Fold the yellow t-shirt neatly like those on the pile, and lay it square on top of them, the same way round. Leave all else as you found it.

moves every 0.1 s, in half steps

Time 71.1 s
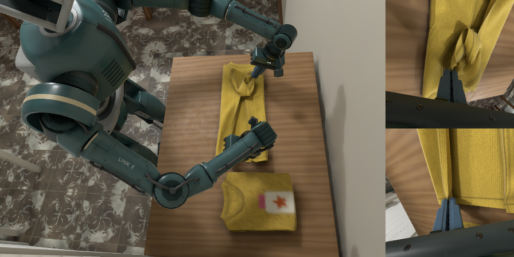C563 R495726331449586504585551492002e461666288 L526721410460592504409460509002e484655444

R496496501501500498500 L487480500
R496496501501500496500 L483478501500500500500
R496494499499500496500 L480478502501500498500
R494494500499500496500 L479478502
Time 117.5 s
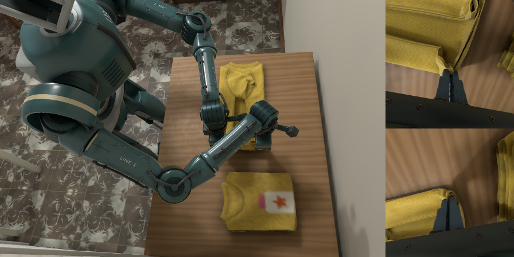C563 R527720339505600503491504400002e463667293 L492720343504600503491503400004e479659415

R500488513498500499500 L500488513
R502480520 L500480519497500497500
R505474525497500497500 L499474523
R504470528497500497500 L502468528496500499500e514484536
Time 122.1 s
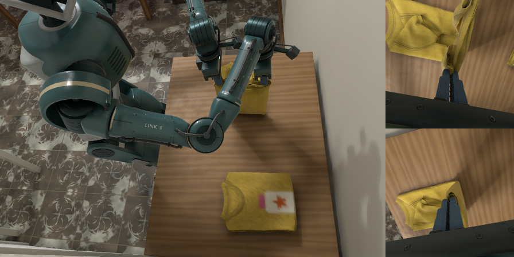C563 R531687378512599496490497401002e485653319 L495687381514599494491495401004e472643457

R500502446499510497500 L502498459500510500500 B499502525
R500502446499510497500 L501498458500510500500 B499502525
R500502448499510497500 L502498461500510500500 B498503525
R500502448497510497500 L500498460500510500500 B498503524
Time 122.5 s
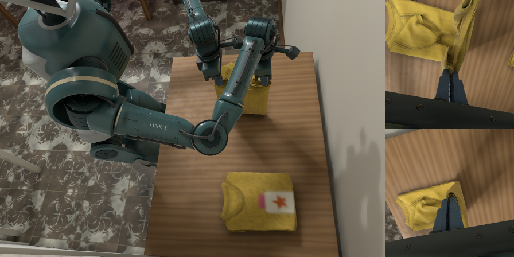C563 R531687378512599496490497401002e487655318 L495687381514599494491496400004e467643456

R499500449497508497500 L501498463500510500500 B499503523
R501500450499508496500 L501498463500510500500 B499502522
R502502454499508496500 L503500465502508501500e503492470 B499502521
R501502458499508497500 L501498469499508502500e504488474 B499502520
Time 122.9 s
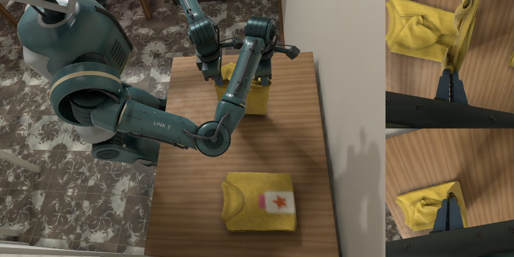C563 R531687378513599496491497400002e489655317 L495687381514599495491496400004e463642454

R500500460499508497500 L501498471499508502500e503490476 B499502519
R501502465499506497500 L502498473500508500500e503498471 B499502517
R500502466499506496500 L500498473500506500500e501500475 B499502516
R501502471 L499498477500506500500 B499502514
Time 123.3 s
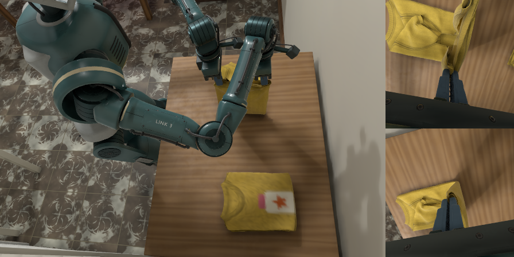C563 R531687378512599496491497400002e490655317 L495687381514599494491495401004e459641454

R501502475499504497500 L502500482 B499502512
R501500477499504497500 L503498484500504500500 B500501510
R502502482 L500498487500504500500 B500501508
R502502486499502496500 L501498490 B500500506
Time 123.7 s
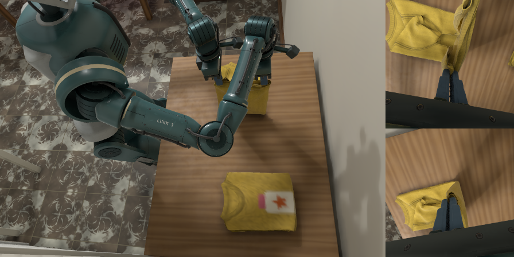C563 R531687378512599495491496400002e491655317 L495687381514599495491496400004e457641453

R502502492 L500498494499502502500 B500500505
R501502496 L501498496
hold
R503502503500500500500 L503502503500500500500
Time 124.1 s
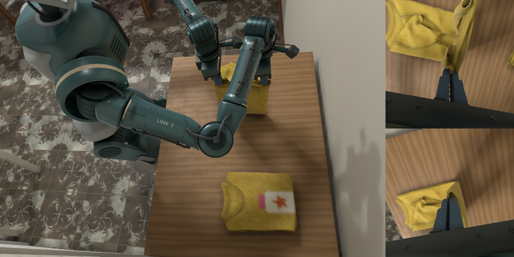C563 R531687378513599496491497400002e491655317 L495687381515599494491496401004e457641453

hold
hold
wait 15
B500500499
R503504503 L503502503
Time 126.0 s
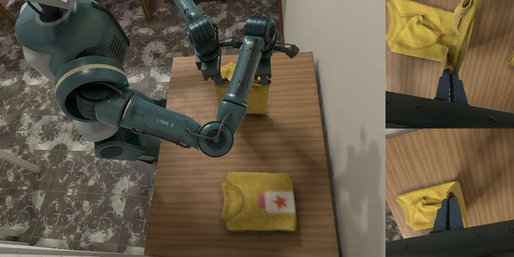C563 R531686378513599496491497400002e491655317 L495687381515599494491496401004e457641453

R503504505 L503502505 B500500498
R502504507 L502502507 B500500498
R502502507 L504502508500498500500 B500500497
R502502507500498500500 B500500496
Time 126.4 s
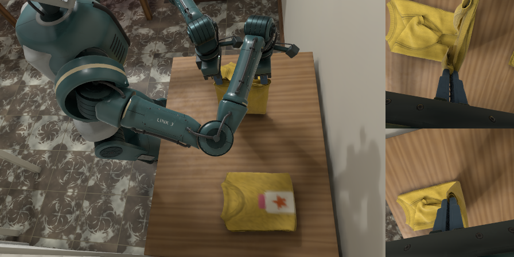C563 R531687379513599496490497401002e491655317 L495687382515599494491496401004e457641453

R501502509 L501502504499498502500 B500500495
R502502507500498500500 L501502504499498502500 B500500501
L499500502
B500500500
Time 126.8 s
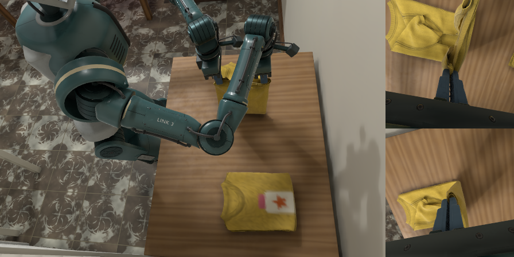C563 R531687380513599496492497400002e492655318 L495687382515599494492495400004e457641454

hold
hold
hold
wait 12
R503500497 L503500497
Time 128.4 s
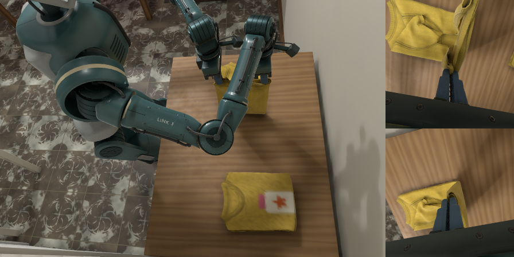C563 R531687379513599496491497400002e491655318 L495687382514599494492495400004e458641454

R506500494 L508500494 B499503500
R511500487 L512500489 B497507500
R513500485 L513500485 B496511500
R516498484 L514498481 B495512500
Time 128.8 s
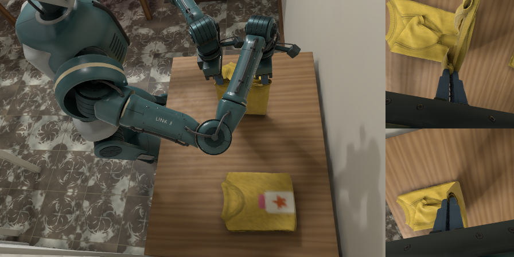C563 R531687379512599496491497400002e489655318 L495687382514599494492495400004e456641453

R519500481 L519500481 B495513500
R519502479 L519500481 B495512500
R514500483 L514498483501500498500 B496511500
R511500487 L511498487 B496508500
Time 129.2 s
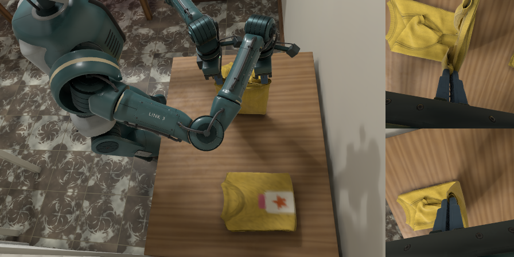C563 R531687379512599496491497400002e485654321 L495687382514599494492496400004e453640451

R507500492 L507500492 B498505500
hold
L503500499
hold
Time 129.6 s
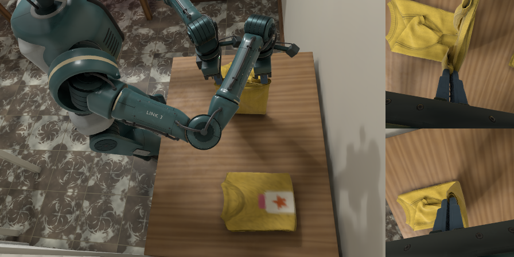C563 R531687379512599496491497400002e484654321 L495687382515599494492496400004e452640451

R500500500 L500500500
hold
hold
L500500500
R499500502 L499500502
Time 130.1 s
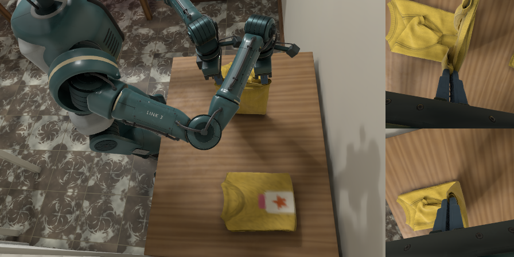C563 R531687379512599496491497400002e484654321 L495687382515599495492496400004e452640451

R500504513 L501504511
R501510523498500499500e508492515 L502508521498500499500
R503514530497500497500e510488520 L503512530496502499500
R504514535495500496500e511492526 L503514537
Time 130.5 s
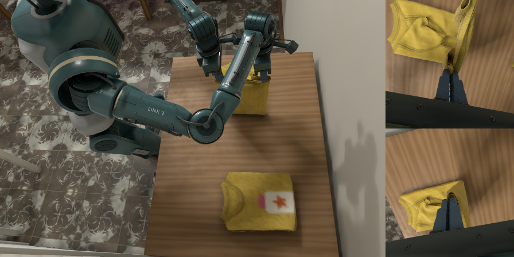C563 R531689384513599494491495401002e486653324 L496689387516598493491494401004e452642456

R503518539495500496500 L502518540496500501500
R503522543495500496500 L503522543
R503526549495500494500 L504526547496502501500
R503530549495500494500 L504528547496502501500
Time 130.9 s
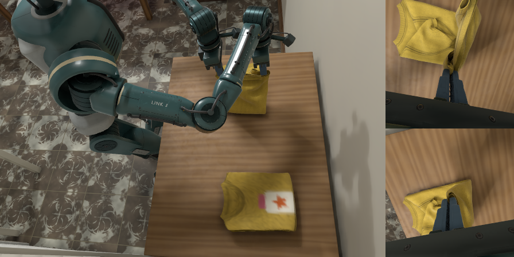C563 R532694393514599490490492401002e488654333 L496694396517598490491492401004e450645465

R503534551495500494500 L503532549496502501500
R505538552495500494500 L505536550496502501500
R505542552495500494500 L503540549495502503500
R503544549495500496500 L502544547494500500500
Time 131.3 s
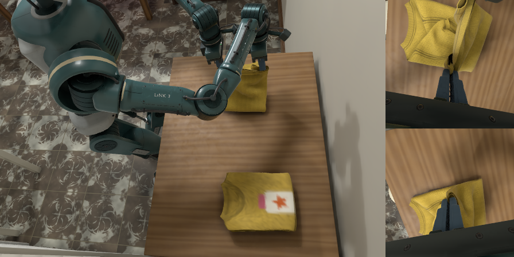C563 R533702404517598487489488401002e488656344 L497701406516598487490488401004e447650475

R503548549494500498500 L503548545494500500500
R504548547496500499500 L505548544496500499500e480518538
R503548543496500499500 L504546541496500499500
R503544539496500499500 L503544539496500499500
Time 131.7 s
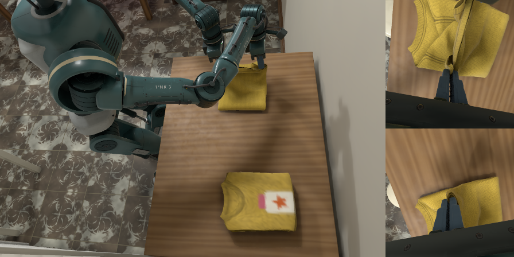C563 R534712413517597483489485402002e487659356 L498711415517597483490485402004e443655483

R504542535 L501542536496500501500
R504540533498500499500 L502540532
R502536528 L502536528498500499500
R501530523498500499500 L503532524
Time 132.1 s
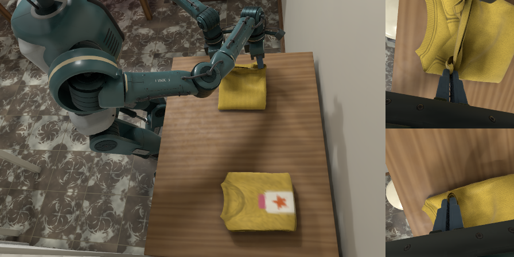C563 R535720419517597482489483402002e484660366 L499719421517597481490483402004e439659487

R500524519 L504528522
R500520515 L503520516
L500510508
R499504502
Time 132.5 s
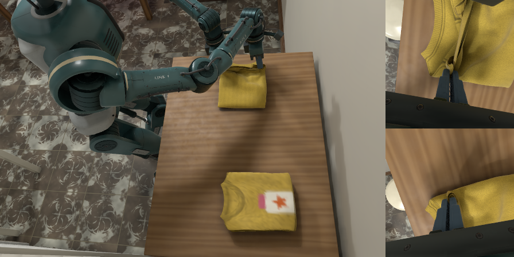C563 R535723422517597481489483402002e482661371 L499723424517597482490483402004e438661489

hold
L500500500
hold
R499500502 L500500500498502499500
R499502504498500499500 L501502504
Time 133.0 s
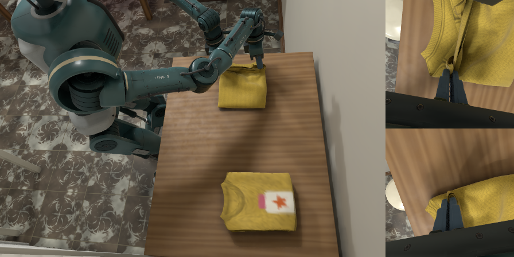C563 R534723422517597481489483402002e482661371 L499723424518597481489483402004e438661489

R500504508 L500506508497500501500
R499508510 L499510510497500501500
R498510512499500497500 L498510512496500501500
R498510514499498497500 L500510515496500501500
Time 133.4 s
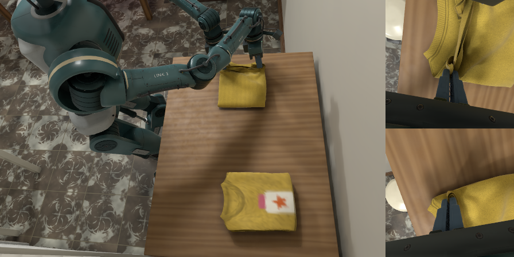C563 R534725424518596480488482402002e481661374 L499725426517596479489481403004e436663490

R498508514499498497500 L500510513496500501500
R499508510 L501508511
R500506508 L501506509497502501500
L500504506
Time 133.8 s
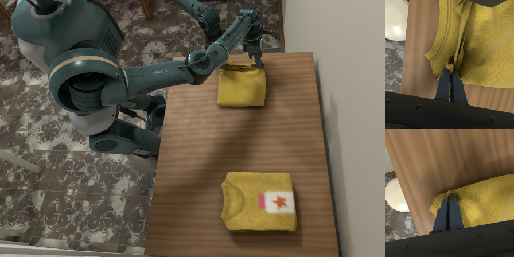C563 R534726426518596479488481403002e480661378 L499726428518596477488479403004e435664492

hold
hold
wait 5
R499502502 L499500502497498501500
R499502502502496501500 L499500502498498499507
